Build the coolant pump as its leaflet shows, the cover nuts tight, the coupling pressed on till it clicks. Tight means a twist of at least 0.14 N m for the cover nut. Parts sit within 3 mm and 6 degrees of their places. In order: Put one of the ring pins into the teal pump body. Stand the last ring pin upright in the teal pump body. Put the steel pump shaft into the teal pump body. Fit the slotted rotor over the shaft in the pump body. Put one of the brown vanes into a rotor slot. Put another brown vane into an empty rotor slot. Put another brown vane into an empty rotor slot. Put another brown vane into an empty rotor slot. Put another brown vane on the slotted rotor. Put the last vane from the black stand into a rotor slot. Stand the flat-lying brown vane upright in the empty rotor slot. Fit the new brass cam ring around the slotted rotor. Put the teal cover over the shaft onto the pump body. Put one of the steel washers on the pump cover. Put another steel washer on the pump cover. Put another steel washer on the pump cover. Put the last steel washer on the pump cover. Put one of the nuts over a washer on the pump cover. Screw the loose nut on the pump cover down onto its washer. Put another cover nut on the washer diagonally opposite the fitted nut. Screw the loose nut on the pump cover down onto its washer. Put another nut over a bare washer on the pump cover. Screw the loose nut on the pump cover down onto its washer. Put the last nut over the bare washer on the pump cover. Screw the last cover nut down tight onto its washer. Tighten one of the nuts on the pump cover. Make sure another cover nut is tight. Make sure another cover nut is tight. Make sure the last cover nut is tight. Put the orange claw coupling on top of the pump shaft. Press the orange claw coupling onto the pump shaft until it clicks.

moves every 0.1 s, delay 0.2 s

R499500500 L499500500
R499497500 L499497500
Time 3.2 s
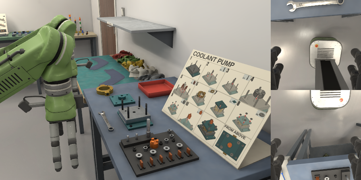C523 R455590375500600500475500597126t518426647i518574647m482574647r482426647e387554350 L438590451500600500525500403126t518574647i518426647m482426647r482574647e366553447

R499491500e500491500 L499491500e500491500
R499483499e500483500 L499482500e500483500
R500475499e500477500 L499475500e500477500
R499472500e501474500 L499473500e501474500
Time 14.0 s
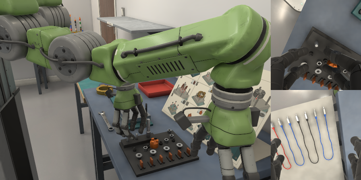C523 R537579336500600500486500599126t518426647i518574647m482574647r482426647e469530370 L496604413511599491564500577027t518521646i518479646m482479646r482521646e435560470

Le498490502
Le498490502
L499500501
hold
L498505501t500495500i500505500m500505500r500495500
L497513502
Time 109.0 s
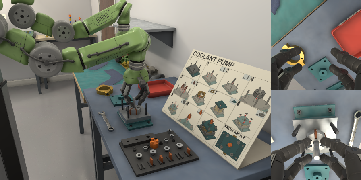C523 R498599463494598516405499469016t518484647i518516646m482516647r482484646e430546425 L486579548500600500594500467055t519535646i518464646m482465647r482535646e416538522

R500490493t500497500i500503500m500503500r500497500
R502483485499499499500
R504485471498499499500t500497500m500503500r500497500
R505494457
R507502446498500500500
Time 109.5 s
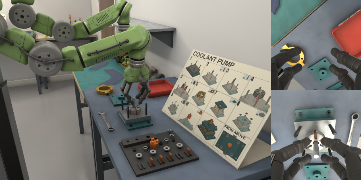C523 R499595459495599516405500468021t518482647i518518646m482518647r482482646e430544423 L486579548500600500594500467055t519535646i518464646m482465647r482535646e416538522

R508509440497499499500
R509512438497499499500
R509513438497499499500
R509512438497499499500
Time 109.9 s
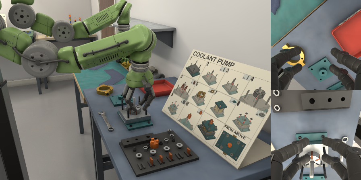C523 R502597436495599513405500467022t518481647i518519646m482519647r482481647e429544417 L486579548500600500594500467055t519535646i518464646m482465647r482535646e416538522

R508512439497499499500
R508512441497499499500
R507512446
R506514458497500498500
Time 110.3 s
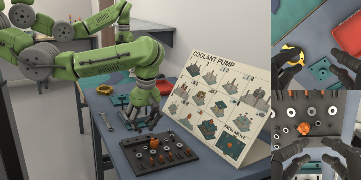C523 R506602411496599510406500466023t518481647i518519646m482519647r482481647e432544411 L486579548500600500594500467055t519535646i518464646m482465647r482535646e416538522

R504516472
R501511486
hold
hold
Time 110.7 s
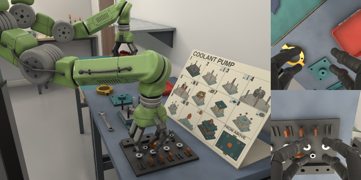C523 R509608395497600508406500466023t518481647i518519646m482519647r482481647e435545407 L486579548500600500594500467055t519535646i518464646m482465647r482535646e416538522

hold
hold
R500506500500501500500t500503500i500498500m500497500r500503500
R500511501500502500500t500505500i500495500m500495500r500505500
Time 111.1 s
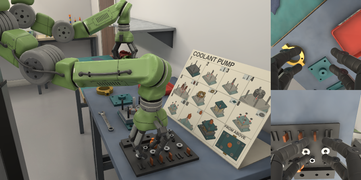C523 R508609394498600507406500466023t518481647i518519646m482519647r482481647e435545407 L486579548500600500594500467055t519535646i518464646m482465647r482535646e416538522

R499510501t500505500
R499505500t500505500i500495500m500495500r500505500
Rt500505500i500495500m500495500r500505500
Rt500505500i500495500m500495500r500505500
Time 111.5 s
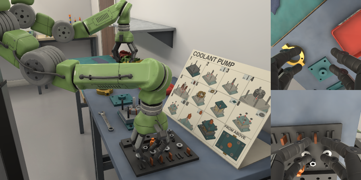C523 R509612395498600507405500468014t518485647i518515646m482515647r482485647e435546407 L486579548500600500594500467055t519535646i518464646m482465647r482535646e416538522

Rt500505500i500495500m500495500r500505500
Rt500505500i500495500m500495500r500505500
Rt500505500i500495500m500495500r500505500
Rt500501499i500498499m500498499r500501499
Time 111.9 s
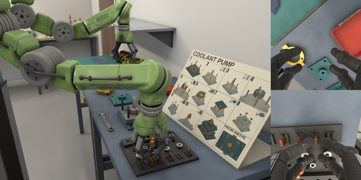C523 R509612395498600507405500468003t518491647i518510647m482510647r482490647e435546407 L486579548500600500594500467055t519535646i518464646m482465647r482535646e416538522

Rt500504497i500492496m500495497r500505497
Rt500507496i500488494m500491495r500509495
R499497500i500490495
R499494500
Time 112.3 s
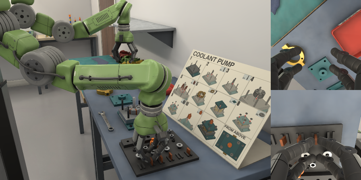C523 R509612395498600507405500468001t518492647i518509647m482506646r482493646e435546407 L486579548500600500594500467055t519535646i518464646m482465647r482535646e416538522

R499490500
R499489500
R499491500
hold
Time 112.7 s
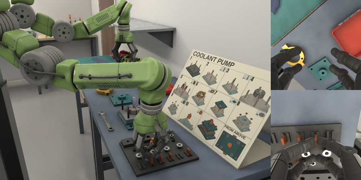C523 R509610395498600507405500468001t518492646i518509646m482506645r482494645e435545407 L486579548500600500594500467055t519535646i518464646m482465647r482535646e416538522

hold
hold
R498490507500510500500
R496481517501521500500
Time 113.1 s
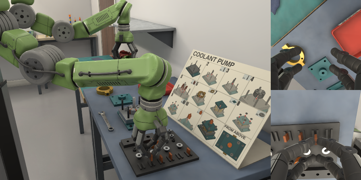C523 R509608395498600507405500468001t518492646i518509646m482506645r482494645e435545407 L486579548500600500594500467055t519535646i518464646m482465647r482535646e416538522

R493479530501531501500
R491483541502537501500
R490485549502540500500
R489487552503542500500
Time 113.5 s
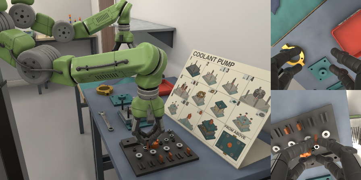C523 R507601406501600509400500508000t518492646i518509646m482506645r482494645e430546411 L486579548500600500594500467055t519535646i518464646m482465647r482535646e416538522

R489488552503543500500
R490489552503543500500
R489489552503543499500
R490488552502543499500
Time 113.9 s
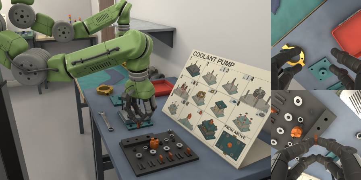C523 R503596428507599509423500563000t518492646i518509646m482506645r482494645e423550416 L486579548500600500594500467055t519535646i518464646m482465647r482535646e416538522

R489488552502543499500
R490489552502542498500
R490491547502538498500
R491495541502534499500
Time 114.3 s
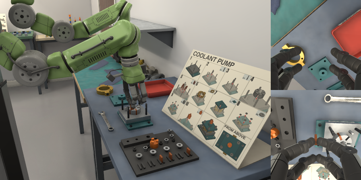C523 R499591449515599504473500596000t518492646i518509646m482506645r482494645e421552421 L486579548500600500594500467055t519535646i518464646m482465647r482535646e416538522

R494503530501528499500
R496512520501522499500
R497521510501512499500
R498524503
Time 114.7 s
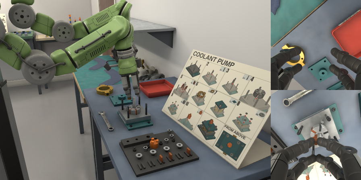C523 R497593463517599498514499599000t518492646i518509646m482506645r482494645e422553426 L486579548500600500594500467055t519535646i518464646m482465647r482535646e416538522

R499516499
R499506498501500500500
hold
hold
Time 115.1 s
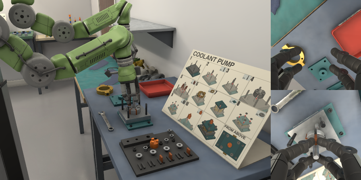C523 R497599464517599498518499598000t518492646i518509646m482506645r482494645e421555426 L486579548500600500594500467055t519535646i518464646m482465647r482535646e416538522

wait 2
R499500500
R498501500500500501500
R498503500
R499503499
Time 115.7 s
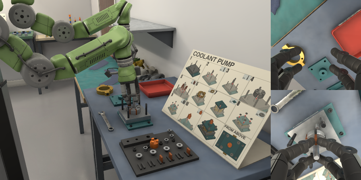C523 R496600464517599499518498598000t518492646i518509646m482506645r482494645e421555426 L486579548500600500594500467055t519535646i518464646m482465647r482535646e416538522

R500503499
R500504499
R499505499
R499505499
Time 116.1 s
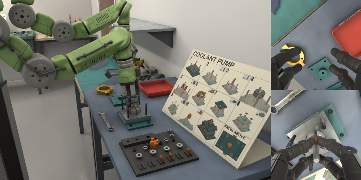C523 R497601464516599498518499598000t518492646i518509646m482506645r482494645e421555426 L486579548500600500594500467055t519535646i518464646m482465647r482535646e416538522

hold
hold
R499499500
hold
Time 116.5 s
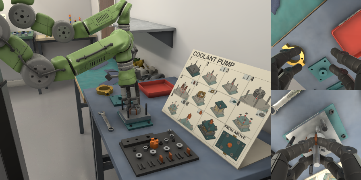C523 R496603464516599498518499598000t518492646i518509646m482506645r482494645e421555425 L486579548500600500594500467055t519535646i518464646m482465647r482535646e416538522

Rt500505498i500493498m500494498r500506498
R499500499t500502499i500498499m500498499r500502499
R499501499t500499500i500501500m500501500r500499500
Ri500501500m500501500r500499500
Rt500498500i500502500m500502500r500498500
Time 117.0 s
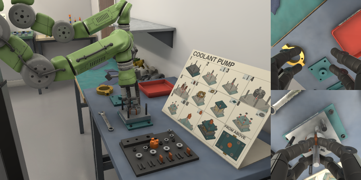C523 R496603464516599499518499598002t518492646i518510647m482506646r482493646e421555425 L486579548500600500594500467055t519535646i518464646m482465647r482535646e416538522

Rt500497500i500502500m500502500r500498500
Rt500493500i500506500m500506500r500494500
Rt500491500i500508500m500510501r500490501
R499497500
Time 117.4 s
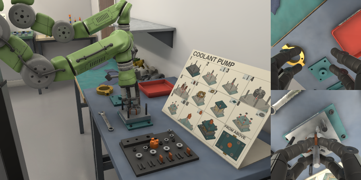C523 R496603464516599499518499598007t518489646i518512647m482509646r482491646e421555425 L486579548500600500594500467055t519535646i518464646m482465647r482535646e416538522

R499486500m500507501
R500473498r500497500
R506466489500504500500
R513468478500509501500
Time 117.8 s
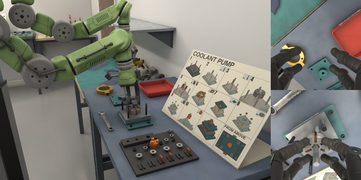C523 R496600464516599499518498598022t518481646i518519647m482518647r482482647e422554426 L486579548500600500594500467055t519535646i518464646m482465647r482535646e416538522

R525484463500516502500
R534502450500522502500
R539512443500525502500
R539513442500525502500
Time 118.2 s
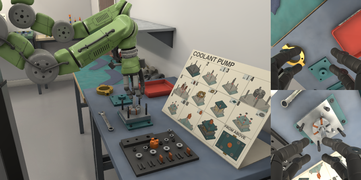C523 R504590453514599497534498594022t518481646i518519647m482519647r482481646e429551425 L486579548500600500594500467055t519535646i518464646m482465647r482535646e416538522

R539512442500525502500
R539512442501525501500
R538512442501525501500
R538512443501525501500
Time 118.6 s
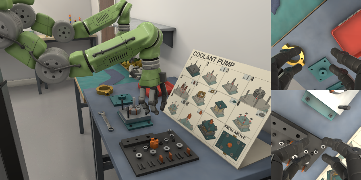C523 R520596429508599493565500576022t518481646i518519647m482519647r482481646e442549420 L486579548500600500594500467055t519535646i518464646m482465647r482535646e416538522

R537512445501524500500
R534514449501522500500
R525519461501519500500
R516522475501514499500
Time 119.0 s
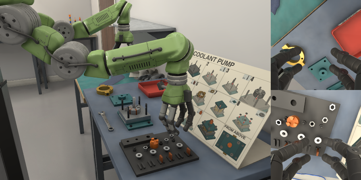C523 R536602406504600493587500550022t518481646i518519647m482519647r482481646e458541412 L486579548500600500594500467055t519535646i518464646m482465647r482535646e416538522

R506516489500508499500
R501505497
hold
hold
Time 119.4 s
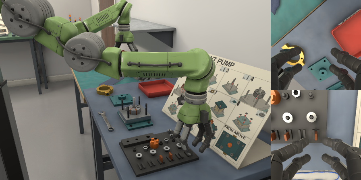C523 R542609397501600494594501534022t518481646i518519647m482519647r482481646e464536408 L486579548500600500594500467055t519535646i518464646m482465647r482535646e416538522

R499499501500500499500
hold
R499503500t500505500i500495500m500494500r500505500
R499508500
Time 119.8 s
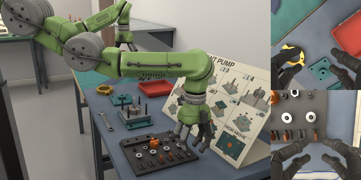C523 R542609397502600494594500534022t518481646i518519647m482519647r482481646e464537409 L486579548500600500594500467055t519535646i518464646m482465647r482535646e416538522

R498510501t500505500i500495500m500494500
R499507501t500505500i500495500m500494500r500505500
R498503500500501500500t500505500i500495500m500494500r500505500
Rt500505500i500495500m500494500r500505500
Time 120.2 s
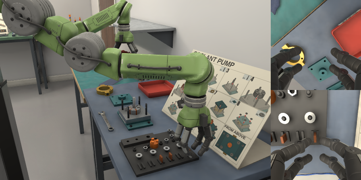C523 R542612397502600494594500534012t518486646i518515647m482513647r482486646e465536409 L486579548500600500594500467055t519535646i518464646m482465647r482535646e416538522

R499499500t500505500i500495500m500494499r500505500
Rt500505500i500495500m500495499r500505500
Rt500499500i500499500r500505500
Rt500503499i500495498m500497499r500503499
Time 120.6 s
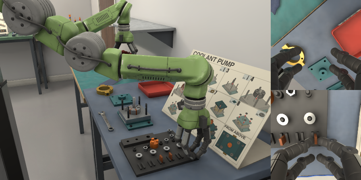C523 R542613397502600494594500533003t518491647i518510647m482507647r482491647e465536409 L486579548500600500594500467055t519535646i518464646m482465647r482535646e416538522

Rt500506497i500490495m500492496r500508496
Rt500508496i500489495m500490495r500509495
R499497500t500508496m500489495r500509495
R499494500
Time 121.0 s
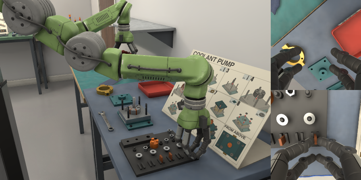C523 R542613397502600494594500533001t518492647i518509647m482506646r482493646e465536409 L486579548500600500594500467055t519535646i518464646m482465647r482535646e416538522

R499491500
R498489500
R498490500
hold
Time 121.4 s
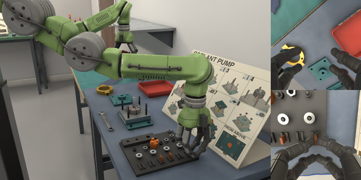C523 R542610397502600494594500533000t518492646i518509647m482505646r482493646e464536409 L486579548500600500594500467055t519535646i518464646m482465647r482535646e416538522

hold
hold
R492491510
R484482521499500499500
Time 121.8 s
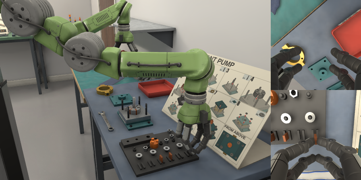C523 R542609397502600494594500533000t518492646i518509647m482505646r482493646e464536409 L486579548500600500594500467055t519535646i518464646m482465647r482535646e416538522

R474479536499500498500
R467480546498500498500
R463481553
R462480556499500499500
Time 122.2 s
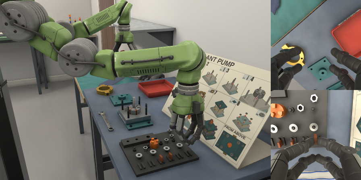C523 R535602407505600493594498533000t518492646i518509647m482505646r482493646e453545415 L486579548500600500594500467055t519535646i518464646m482465647r482535646e416538522

R461480557499500499500
R461480557499500499500
R461480556499500499500
R461480557498501499500
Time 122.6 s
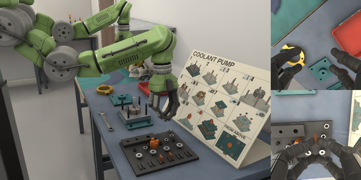C523 R520594430508599490594496534000t518492646i518509647m482505646r482493646e440550423 L486579548500600500594500467055t519535646i518464646m482465647r482535646e416538522

R461481557498501499500
R462486555499500499500
R469505544
R478526531500500500500
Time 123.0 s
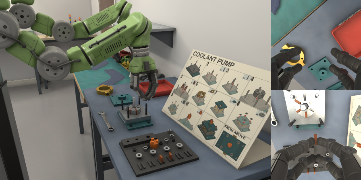C523 R505586453511599487594494533000t518492646i518509647m482505646r482493646e432550430 L486579548500600500594500467055t519535646i518464646m482465647r482535646e416538522

R488535515
R496532505
R499520500
hold
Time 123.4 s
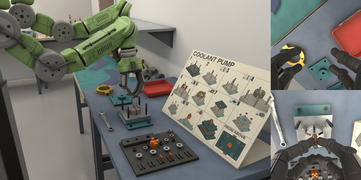C523 R497596465511598486594494533000t518492646i518509647m482505646r482493646e428554431 L486579548500600500594500467055t519535646i518464646m482465647r482535646e416538522

hold
hold
hold
hold
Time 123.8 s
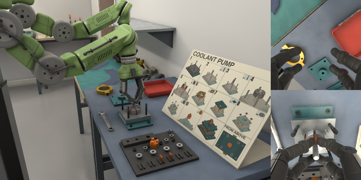C523 R497599465511599487594494533000t518492646i518509647m482505646r482493646e428555431 L486579548500600500594500467055t519535646i518464646m482465647r482535646e416538522

R499500498
hold
hold
hold
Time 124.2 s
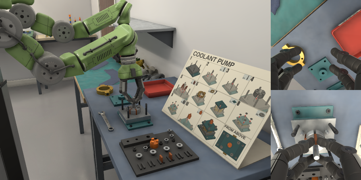C523 R497599465511599487594494533000t518492646i518509647m482505646r482493646e427555431 L486579548500600500594500467055t519535646i518464646m482465647r482535646e416538522

R499501500499501501500
R499502500498503502500
R499502500
R499503500
R499503499
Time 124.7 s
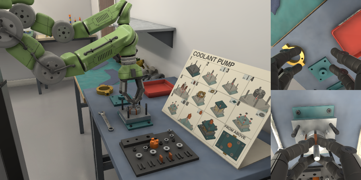C523 R497600465509598485595496531000t518492646i518509647m482505646r482493646e429554432 L486579548500600500594500467055t519535646i518464646m482465647r482535646e416538522

R499503499
R499504499
R499505499
R499504499
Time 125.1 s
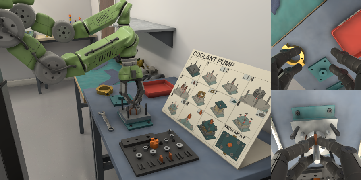C523 R497602465509598485595496531000t518492646i518509647m482505646r482493646e428555432 L486579548500600500594500467055t519535646i518464646m482465647r482535646e416538522

hold
hold
hold
Rt500504499i500494498m500495498r500505498
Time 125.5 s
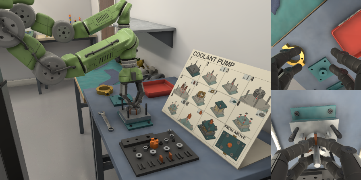C523 R497603465509599485595496531000t518492646i518509647m482505646r482493646e428555431 L486579548500600500594500467055t519535646i518464646m482465647r482535646e416538522

R499500499t500499500i500499500m500499500r500501500
Ri500501500m500501500r500499500
Rt500498500i500502500m500502500r500498500
Rt500498500i500503500m500502500r500498500
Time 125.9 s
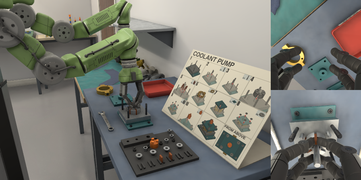C523 R497603465509599485595496531002t518491647i518509647m482505646r482492646e428555431 L486579548500600500594500467055t519535646i518464646m482465647r482535646e416538522

Rt500497500i500503500m500503500r500497500
Rt500490500i500509500m500511500r500492500
R499498499t500488500i500511500m500511500r500491500
R499487499t500488500i500509500
